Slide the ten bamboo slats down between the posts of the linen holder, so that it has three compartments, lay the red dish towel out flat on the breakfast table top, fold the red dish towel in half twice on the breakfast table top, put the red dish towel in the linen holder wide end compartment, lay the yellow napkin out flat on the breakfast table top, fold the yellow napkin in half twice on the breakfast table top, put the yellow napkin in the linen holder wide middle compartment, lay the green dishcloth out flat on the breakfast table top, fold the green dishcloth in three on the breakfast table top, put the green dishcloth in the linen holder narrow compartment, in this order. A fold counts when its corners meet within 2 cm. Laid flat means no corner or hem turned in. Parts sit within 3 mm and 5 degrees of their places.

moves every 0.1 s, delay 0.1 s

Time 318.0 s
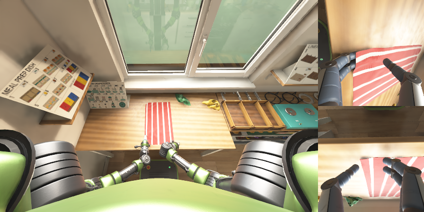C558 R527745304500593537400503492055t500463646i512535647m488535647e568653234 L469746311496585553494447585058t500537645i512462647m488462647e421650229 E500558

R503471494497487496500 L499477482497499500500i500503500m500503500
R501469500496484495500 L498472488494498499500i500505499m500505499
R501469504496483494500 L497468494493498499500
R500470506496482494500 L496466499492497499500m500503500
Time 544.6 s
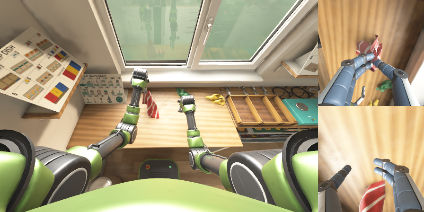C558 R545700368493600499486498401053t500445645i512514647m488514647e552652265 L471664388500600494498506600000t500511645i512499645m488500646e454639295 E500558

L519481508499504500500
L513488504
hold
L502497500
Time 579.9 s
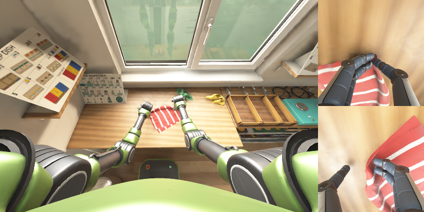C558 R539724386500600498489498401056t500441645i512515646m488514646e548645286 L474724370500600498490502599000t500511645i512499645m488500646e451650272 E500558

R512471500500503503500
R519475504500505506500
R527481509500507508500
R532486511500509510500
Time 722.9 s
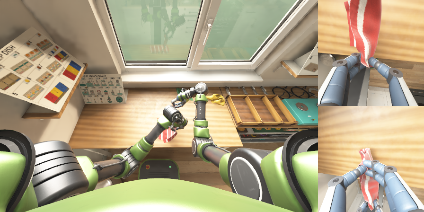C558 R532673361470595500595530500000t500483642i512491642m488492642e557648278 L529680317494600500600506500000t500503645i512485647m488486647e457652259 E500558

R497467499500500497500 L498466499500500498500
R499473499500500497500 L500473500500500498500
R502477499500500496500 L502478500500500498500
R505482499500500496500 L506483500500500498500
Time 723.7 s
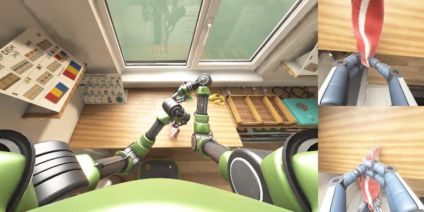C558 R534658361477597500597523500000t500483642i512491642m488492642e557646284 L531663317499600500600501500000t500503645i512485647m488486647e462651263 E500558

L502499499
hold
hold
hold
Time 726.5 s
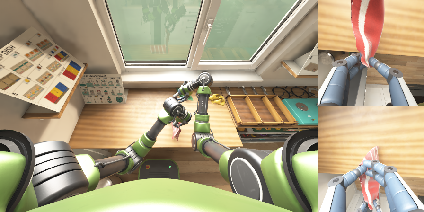C558 R535657361480598500598520500000t500483642i512491642m488492642e557646284 L533663317500600500600500500000t500503645i512485647m488486647e462650264 E500558

R486506498500500496500 L487507499
R482508498500500495500 L482510498
R479509498500500494500 L479510499500500499500
R477508499500500493500 L477509499
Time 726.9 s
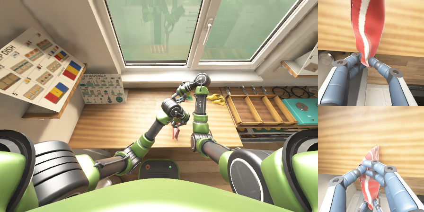C558 R532659361483598500598517500000t500483642i512491642m488492642e555646283 L530665317500600500600500500000t500503645i512485647m488486647e460651262 E500558

R476507499500500493500 L476507500500500498500
R475506500500500493500 L475506499
R474505500500500493500 L473505499500500498500
R472504500501500493500 L472505498500500498500
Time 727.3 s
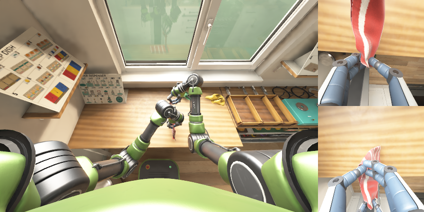C558 R525662361490600500600510500000t500483642i512491642m488492642e552646283 L523668317502600500600498500000t500503645i512485647m488486647e455653259 E500558

R471503500501500494500 L471505498500500498500
R470503500501500494500 L469505498500500498500
R468503499500500494500 L468504498500500498500
R466503499500500493500 L467503499500500498500
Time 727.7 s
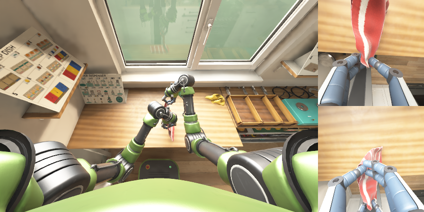C558 R517663361497600500600503500000t500483642i512491642m488492642e548646284 L514669316504600500600496500000t500503645i512485647m488486647e450654254 E500558

R465503499500500493500 L466503499500500498500
R465504500500500494500 L466504500
R466505500501500496500 L466506500500500499500
R467507500 L467509500
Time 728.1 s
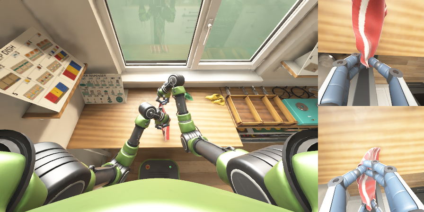C558 R506664361505600500600495500000t500483642i512491642m488492642e542645286 L503671317506600500600494500000t500503645i512485647m488486647e445654249 E500558

R468510499 L468511499
R470513499 L470514499
R471516499500500500500 L472516498
R472518498 L473518499
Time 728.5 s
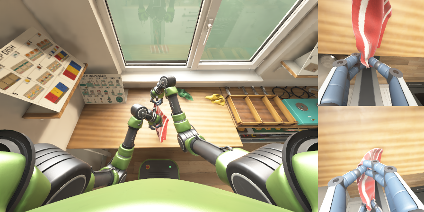C558 R496667361507600500600493500000t500483642i512491642m488492642e538644286 L493674317507600500600493500000t500503645i512485647m488486647e443654243 E500558

R472521498 L474521499
R474522498 L475523499
R476525499 L476525499
R478526499 L477526500
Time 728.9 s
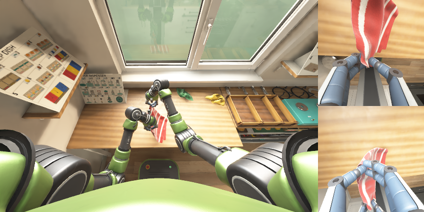C558 R487674361507600500600493500000t500483642i512491642m488492642e535643286 L485680317507600499600493500000t500503645i512485647m488486647e442654238 E500558

R480527499 L479527501
R482527500 L481528501
R483526499 L483529500
R484526499 L484529499
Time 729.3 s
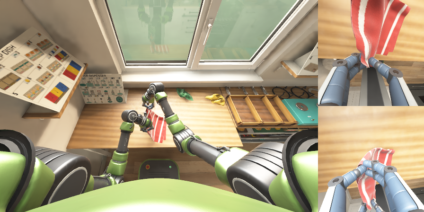C558 R480682361507600500600493499000t500483642i512491642m488492642e533643286 L478689317507600499600493500000t500503645i512485647m488486647e442654235 E500558

R485526499 L485529499
R486526499 L486527500
R488523499 L489524500
R491518499 L492518499
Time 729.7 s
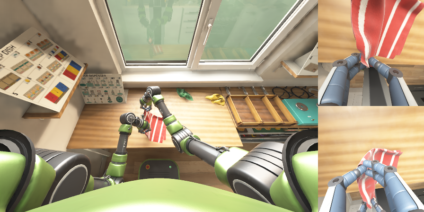C558 R475691361507600500600493500000t500483642i512491642m488492642e531642286 L473698317507600499600493500000t500503645i512485647m488486647e442654232 E500558

R495511499 L496511499
hold
hold
hold
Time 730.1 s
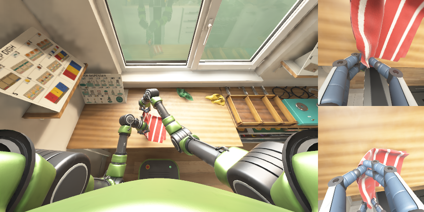C558 R473696361507600500600493500000t500483642i512491642m488492642e530642286 L471703317507600499600493500000t500503645i512485647m488486647e443654232 E500558

L501500499
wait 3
L502500499
R501499499
hold
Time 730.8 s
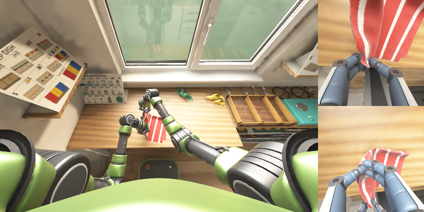C558 R473696361507600500600493500000t500483642i512491642m488492642e530642286 L471703317507600500600493500000t500503645i512485647m488486647e443654232 E500558

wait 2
L501498499
R501498499e499503502 Le500505501
Re499508502 Le500509501
Re499513502 Le500515502
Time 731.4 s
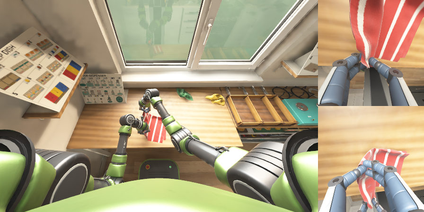C558 R473695361507600500600493500000t500483642i512491642m488492642e530641286 L471703317507600500600493500000t500503645i512485647m488486647e442653232 E500558

Re499518503 Le500520503
Re498521503 Le501524504
Re498523504 Le501526505
Re497523505 Le501526506
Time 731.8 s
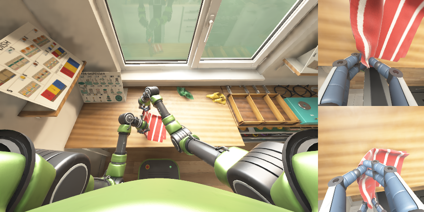C558 R473689361507600500600493500000t500483642i512491642m488492642e530640287 L471697317507600500600493500000t500503645i512485647m488486647e442653232 E500558

Re497522505 Le501526506
Re497520505 Le501524506
R501500499e497517505 L500500499e501521506
Re498513504 Le501516505
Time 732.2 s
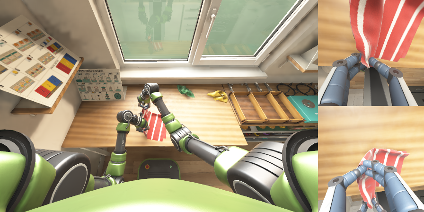C558 R473681361507600500600493500000t500483642i512491642m488492642e530640287 L471689317507600500600493500000t500503645i512485647m488486647e443653233 E500558

hold
hold
hold
R500500499
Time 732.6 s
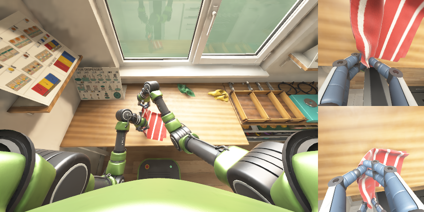C558 R473678361507600500600493500000t500483642i512491642m488492642e529640288 L471686317507600500600493500000t500503645i512485647m488486647e443654235 E500558

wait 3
R496504499 L496504499
R491510499 L491509499
R484518499 L483516499500500501500
R478524499 L477520500500500502500
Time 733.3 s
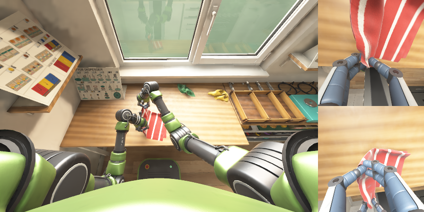C558 R472680362507600500600493499000t500483642i512491642m488492642e529640288 L470687317507600500600493500000t500503645i512485647m488486647e443654234 E500558

R475528499 L475523500
R475530499 L475524500500500503500
R478530499 L477523499
R481529499 L478522498501500503500
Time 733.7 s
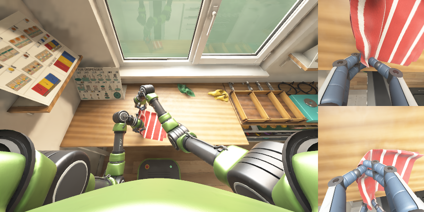C558 R465688361507600500600493500000t500483642i512491642m488492642e525638289 L463694318505600499600495500000t500503645i512485647m488486647e444654233 E500558

R484529499 L479520498
R485528499 L480518499501500503500
R485526500 L482517498
R486525499 L484515498500500503500
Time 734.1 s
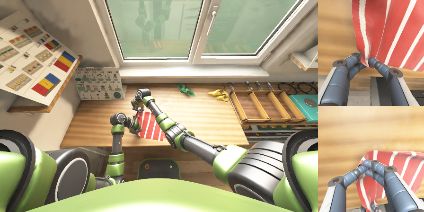C558 R459697362507600500600493500000t500483642i512491642m488492642e522636291 L456701317503600500600497500000t500503645i512485647m488486647e445654232 E500558

R489521499 L488513498
R493516499 L492509499
L496505499
R499504499
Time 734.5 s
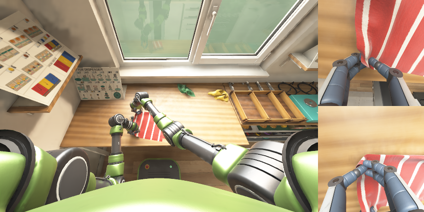C558 R455705362507600500600493500000t500483642i512491642m488492642e519634293 L451705317501600500600499500000t500503645i512485647m488486647e446654232 E500558

L500501499
R501500499
hold
hold
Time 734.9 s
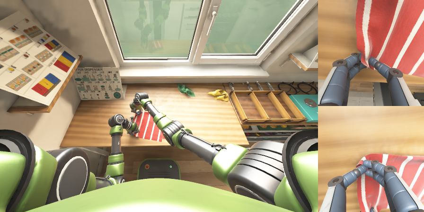C558 R454706362507600500600493500000t500483642i512491642m488492642e519633293 L450706317500600500600500500000t500503645i512485647m488486647e446654232 E500558

hold
R499499499t500517493i500491494m500491494
R496499499t500508498i500507500m500507500
R494499499t500497502i500519503m500523504
R493498499t500492504i500525504m500528505
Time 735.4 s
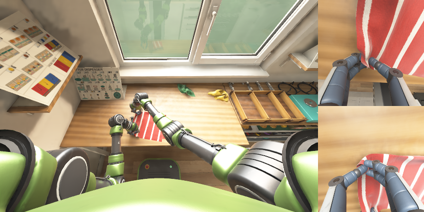C558 R453706362507600500600493500000t500485642i512495642m488496642e518633293 L450706317500600500600500500000t500503645i512485647m488486647e446654232 E500558

R494498499t500489504i500529504m500527504
R496497499t500494502i500518502m500514501
R499491499i500508501
R502483499
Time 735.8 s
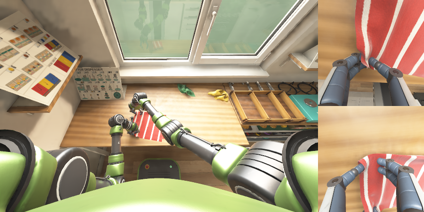C558 R452706362507600500600493500030t500476646i512523646m488523647e517632294 L450706317500600500600500500000t500503645i512485647m488486647e446654232 E500558

R505471498
R510463497
R516466497500500499500
R523474496
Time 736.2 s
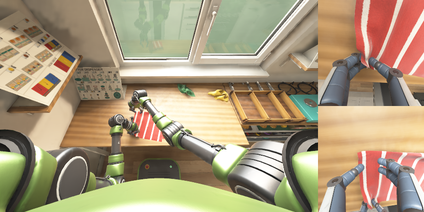C558 R453697361507600501600493500031t500476646i512523647m488523646e519634292 L450706317500600500600500500000t500503645i512485647m488486647e446654232 E500558

R534484493
R545488491
R558492489499500498500
R567494489
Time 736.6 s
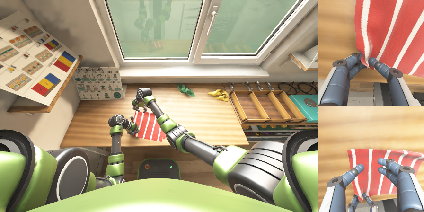C558 R464692360508600501600492500031t500476646i512523647m488523646e524638288 L450706317500600500600500500000t500503645i512485647m488486647e446654232 E500558

R570496487
R570498485500500498500
R564498485
R557498484500500498500
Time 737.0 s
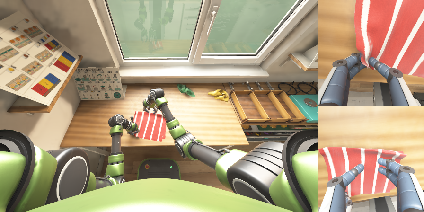C558 R485690356509600500600491499031t500476646i512523647m488524646e535646281 L450706317500600500600500500000t500503645i512485647m488486647e445654232 E500558

R548498480500500498500
R541500472
R535501461499500497500
R531503450
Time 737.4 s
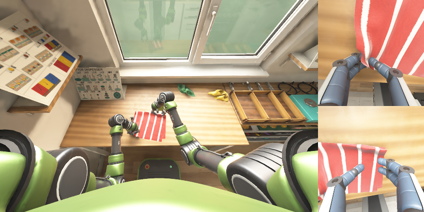C558 R500690349510599501599490499031t500476646i512523647m488524646e543650272 L450706317500600500600500500000t500503645i512485647m488486647e445654232 E500558

R525504442499500497500
R519505439
R510505440500500498500
R502505445500500498500
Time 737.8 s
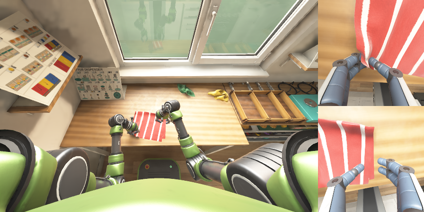C558 R508691332513599500599487500031t500476646i512523647m488524646e549654257 L450706317500600500600500500000t500503645i512485647m488486647e445654232 E500558

R496508451500500498500
R492511456500500498500
R491514458499500498500
R491515460500500498500
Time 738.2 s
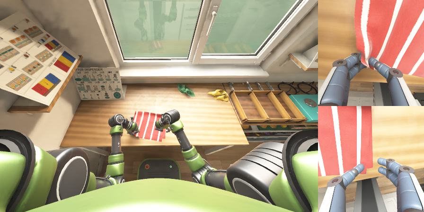C558 R507694317515599501599485499031t500476646i512523647m488524646e555654243 L450706318500600500600500500000t500503645i512485647m488486647e445654232 E500558

R493514465500500498500
R495512472
R497508482
R499504490
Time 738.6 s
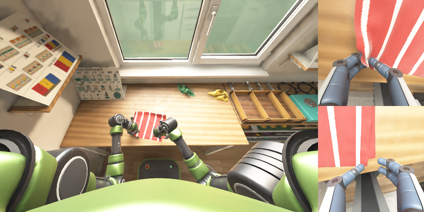C558 R505698307517598501598483500031t500476646i512523647m488524646e560654236 L450706318500600500600500500000t500503645i512485647m488486647e445654233 E500558

hold
hold
hold
R500502499
R499506500
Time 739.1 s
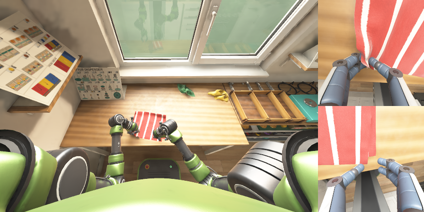C558 R504699305517599500599483499031t500476646i512523647m488524646e561654235 L450706318500600500600500500000t500503645i512485647m488486647e445654233 E500558

R499512499
R499516499
R499519499
R499519499
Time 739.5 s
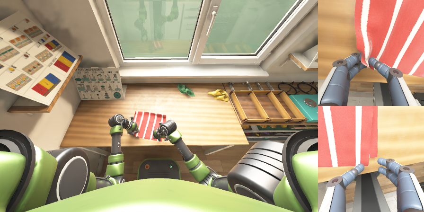C558 R504703305517598500598483499031t500476646i512523647m488524646e562654235 L450706318500600500600500500000t500503645i512485647m488486647e445654233 E500558

R499517499500500500500
R499513499
R499508499
hold
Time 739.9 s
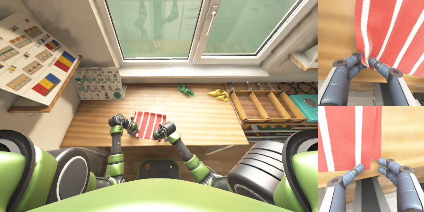C558 R504708305517599500599483499030t500477645i512523647m488524646e562654235 L450706318500600500600500500000t500503645i512485647m488486647e445654233 E500558

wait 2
Lt500474483i500523490m500525489
Rt500497501 Lt500479488i500518493m500520492
Rt500496502 Lt500484492i500513495m500515494
Lt500488494i500510496m500512495
L498499500t500490496i500508497m500510496
Rt500495502 L496500500t500492497i500507498m500509497
L494500500t500493497i500506498m500508497
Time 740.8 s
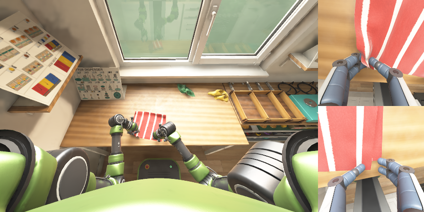C558 R503708305516599501599484500028t500478645i512523647m488524646e562654235 L450706318500600500600500500001t500503645i512484647m488486648e445654233 E500558

Rt500494502 L492501500t500494497i500505498m500507497
L492501500t500495498m500507498
L491501499i500504499
Rt500493501 L492501499t500496499m500507498
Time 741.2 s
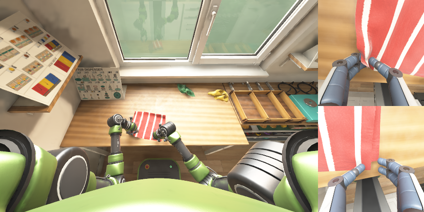C558 R503708305516599501599484500029t500478645i512523647m488524646e562654235 L448706318500600500600500500001t500503646i512484647m488485648e446654233 E500558

L492501500m500506498
hold
Rt500494502
hold
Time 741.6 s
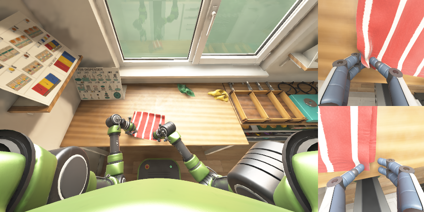C558 R503708305516599501599484500030t500476645i512523647m488524646e562653235 L446707318501600500600499500002t500505647i512484647m488487648e446654234 E500558

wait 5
L499500500
hold
hold
L497499499
L496498499
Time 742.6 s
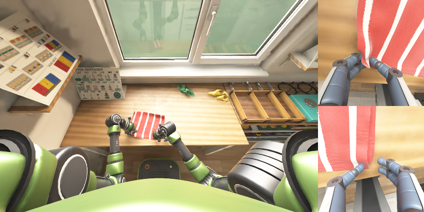C558 R503708305516599501599484500030t500476645i512523647m488524646e562654235 L445707318500600500600500500002t500505647i512484647m488487648e446654234 E500558

L494498499
L493499500
L493499500
L493499500
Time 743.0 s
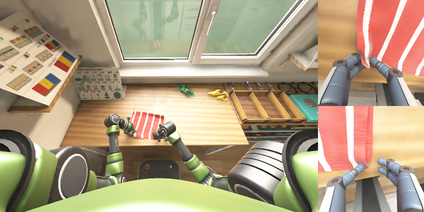C558 R503708305516599501599484499031t500475646i512523647m488524646e561654235 L443706318501600500600499500003t500506647i512484647m488488647e446654234 E500558

hold
hold
Rt500497502 L497500500
hold
